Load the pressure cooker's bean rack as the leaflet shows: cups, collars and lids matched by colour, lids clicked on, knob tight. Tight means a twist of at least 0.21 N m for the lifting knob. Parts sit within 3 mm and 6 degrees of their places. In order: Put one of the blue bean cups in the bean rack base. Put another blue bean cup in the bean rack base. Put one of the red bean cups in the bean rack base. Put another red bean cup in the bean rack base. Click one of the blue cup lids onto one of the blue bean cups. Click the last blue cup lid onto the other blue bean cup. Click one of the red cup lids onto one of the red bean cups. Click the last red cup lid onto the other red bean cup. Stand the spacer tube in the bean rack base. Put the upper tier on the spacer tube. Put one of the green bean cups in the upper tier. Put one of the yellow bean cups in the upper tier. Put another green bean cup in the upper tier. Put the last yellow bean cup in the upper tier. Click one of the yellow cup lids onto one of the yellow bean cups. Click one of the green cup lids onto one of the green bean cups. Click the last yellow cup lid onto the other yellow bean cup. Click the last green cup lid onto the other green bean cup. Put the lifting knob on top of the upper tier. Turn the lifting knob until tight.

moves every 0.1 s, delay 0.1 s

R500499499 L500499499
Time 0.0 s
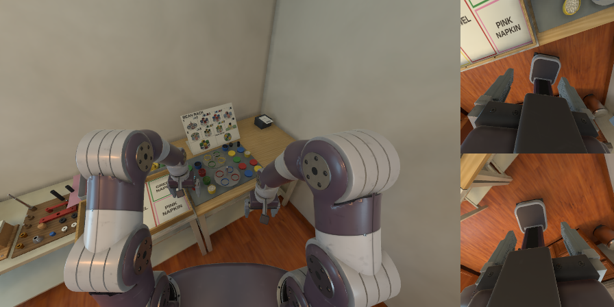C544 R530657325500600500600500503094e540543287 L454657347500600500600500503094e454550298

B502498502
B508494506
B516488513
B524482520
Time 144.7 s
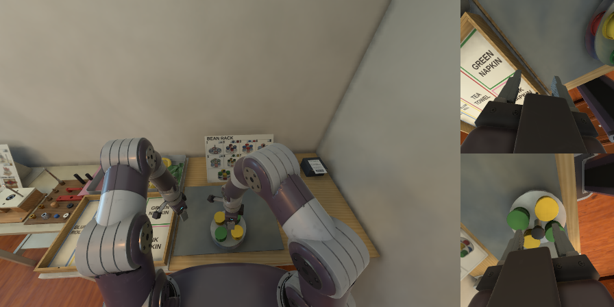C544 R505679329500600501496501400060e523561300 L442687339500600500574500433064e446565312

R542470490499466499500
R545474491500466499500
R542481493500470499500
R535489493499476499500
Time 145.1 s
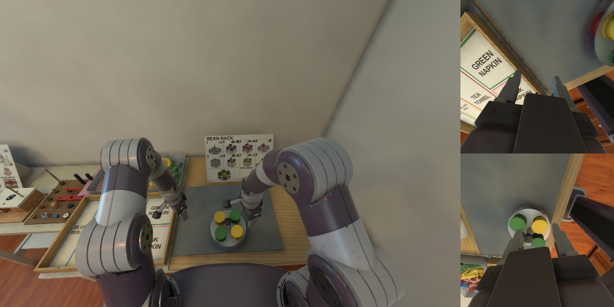C544 R522666326499600501543501410060e536550291 L442687339500600500574500433064e446565312

R523495495499484499500
R511498498
hold
hold
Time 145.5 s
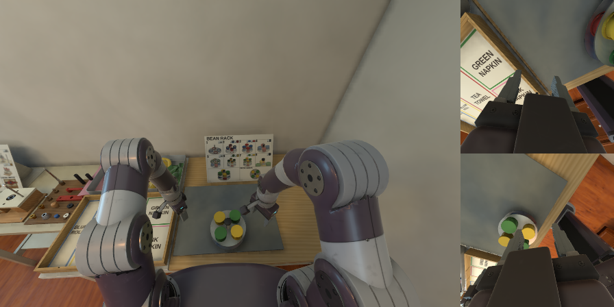C544 R532663324499600500564501423060e541548287 L442687339500600500574500433064e446565312

hold
hold
hold
hold
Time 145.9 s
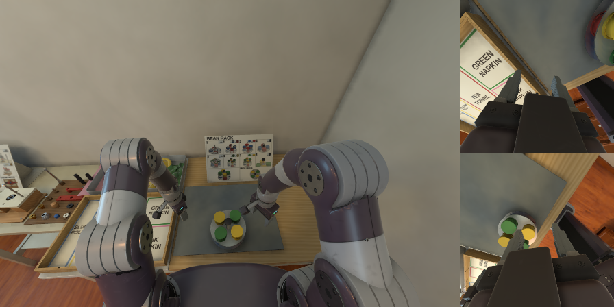C544 R532663324500600500564500423060e541548287 L442687339500600500574500433064e446565312

hold
hold
hold
hold
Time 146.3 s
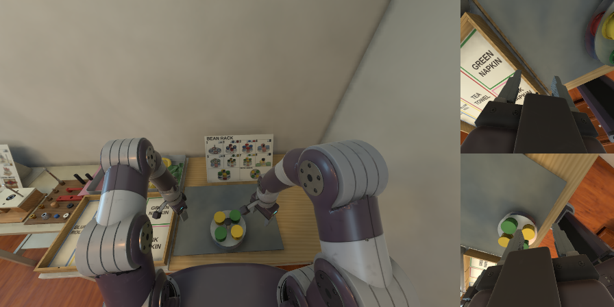C544 R532663324500600500564500423060e541548287 L442687339500600500574500433064e446565312

hold
hold
hold
hold
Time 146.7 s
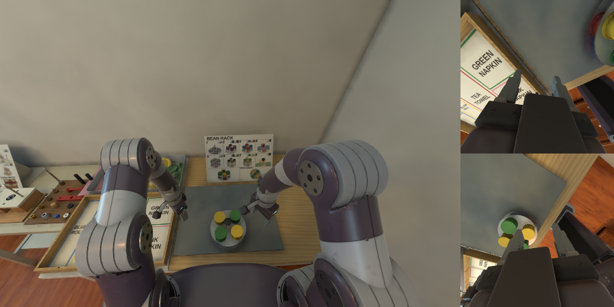C544 R532663324500600500564500423060e541548287 L442687339500600500574500433064e446565312

done
